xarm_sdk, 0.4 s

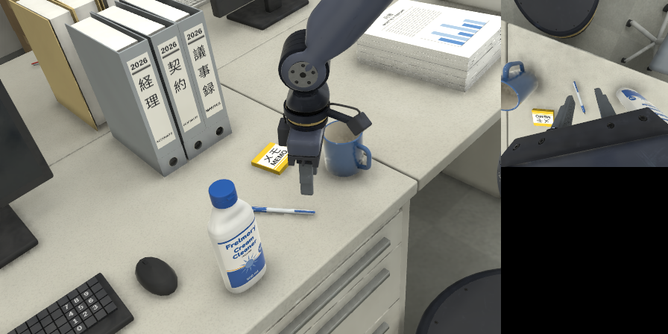R 479 -42 126, 7 -1 -100, 15 99 0, 40. Camera 438 601 706, 16 -75 -64, -98 -7 -17
arm.set_servo_cartesian([479.3, -41.8, 125.5, 179.8, 4.0, 171.4])
arm.set_gripper_position(311)

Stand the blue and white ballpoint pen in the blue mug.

arm.set_servo_cartesian([493.3, -77.4, 76.2, 180.0, 4.8, 169.8])
